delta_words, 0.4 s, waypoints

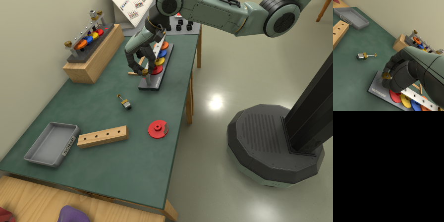R -144 394 520, 0 100 -1, -97 0 24, 18, tips 19 35 148, 31 73 150, 8 73 149, -14 52 68. Base. Camera 1310, -12 78 61, 99 15 0

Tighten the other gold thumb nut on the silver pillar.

R down 1 cw 34 close 15t502511498i499494498m500495498r500499500
